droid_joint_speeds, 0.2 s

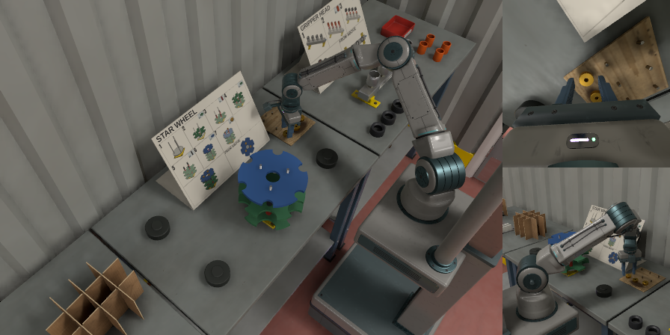R joints 34 58 52 94 -53 56 -23, 613 -6 42, 0 1 -100, 86 -51 0, 45. Torso joints 558. Base. Camera -12 969 1308, 38 -47 -80, -76 -65 1

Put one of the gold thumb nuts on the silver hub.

[-0.01, 0.13, -0.03, 0.01, -0.14, -0.07, 0.08, 0.59, -0.001, 0.000, 0.000, 0.00]
